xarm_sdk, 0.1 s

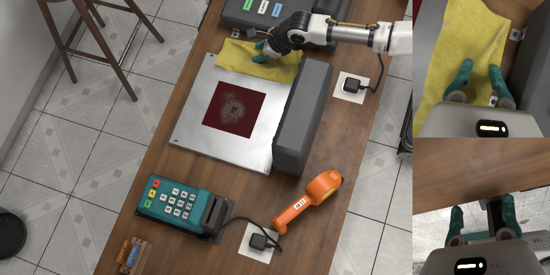R 399 46 58, 1 0 -100, 0 -100 0, 72. L 730 355 18, 59 5 -81, 10 -100 1, 29. Camera 437 1037 1256, 26 -29 -92, -92 -36 -14
right.set_servo_cartesian([398.9, 45.8, 58.5, 180.0, -0.4, 0.0])
right.set_gripper_position(850)
left.set_servo_cartesian([730.2, 355.2, 18.2, 179.5, -36.2, 6.0])
left.set_gripper_position(345)

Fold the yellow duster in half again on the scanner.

right.set_servo_cartesian([399.2, 45.9, 58.4, 180.0, -0.3, 0.0])
left.set_servo_cartesian([730.4, 354.7, 23.5, 180.1, -36.0, 5.2])
left.set_gripper_position(348)
